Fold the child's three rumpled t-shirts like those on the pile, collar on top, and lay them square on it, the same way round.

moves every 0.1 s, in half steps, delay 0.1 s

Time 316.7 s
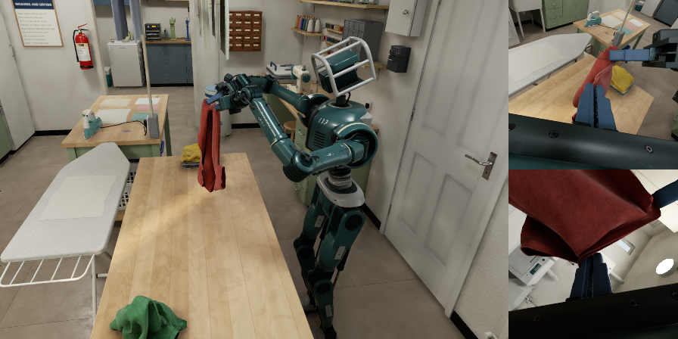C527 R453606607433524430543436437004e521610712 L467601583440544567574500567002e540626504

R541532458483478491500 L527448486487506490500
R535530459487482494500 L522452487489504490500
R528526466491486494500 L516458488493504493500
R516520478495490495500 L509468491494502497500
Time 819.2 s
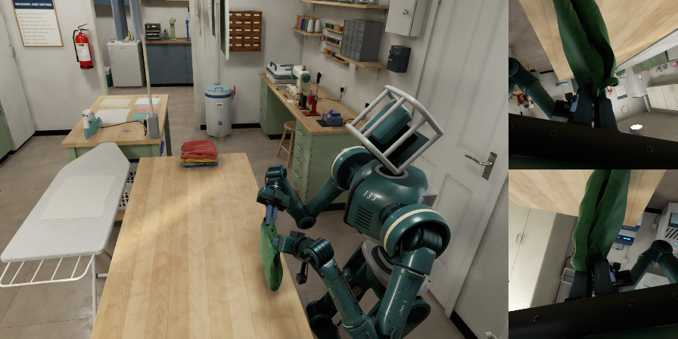C527 R518678492487547413591541508006e560716561 L522678471455547576413458474005e586708400

R472462496495512475500 L472464494513488477500
R472462498495512475500e460466501 L472464496511488477500
R474462497497512475500e458462515 L472462494513488477500
R476462497497512475500 L472460494513488479500
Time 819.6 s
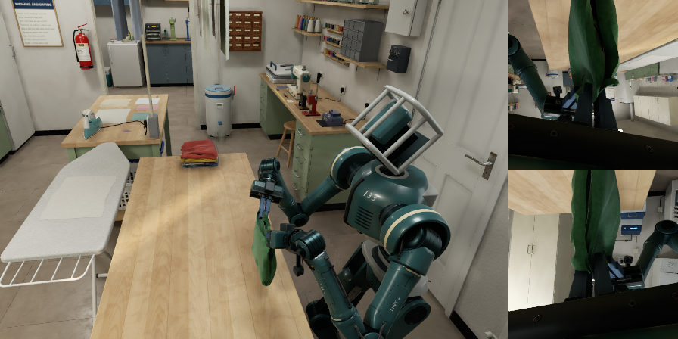C527 R511669491488546412597523499006e551710558 L516670469456547577410476464005e577703401

R480466497497510479500 L477466493510490481500
R484472498496508483500 L482472496508492485500
R490482499498506488500 L490482499505494491500
R494490499 L496490498503496494500
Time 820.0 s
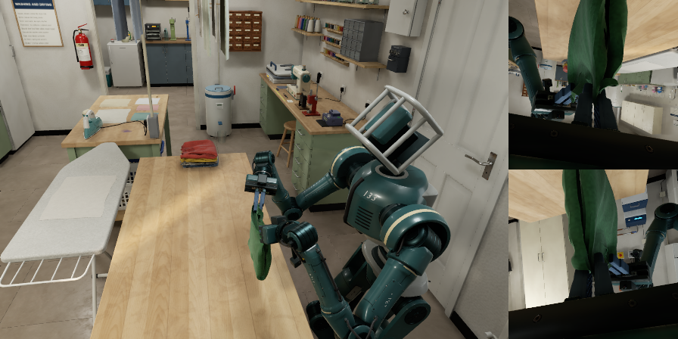C527 R507662490489546412599508492006e544703557 L511663468457546578411491456005e570699403

L498494498
R500498500500500498500
hold
hold
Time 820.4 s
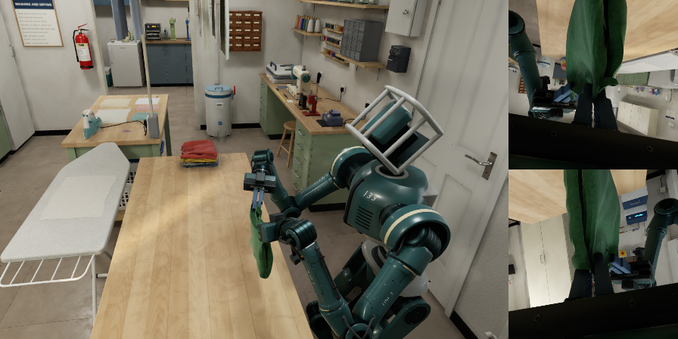C527 R506661490490546412599505491006e543702556 L510661468457546577411494455005e569697403

hold
R500498502 L500498498
R500486502e501486504 L500486498e500486500
R500468500e501468504 L500468500e500468500
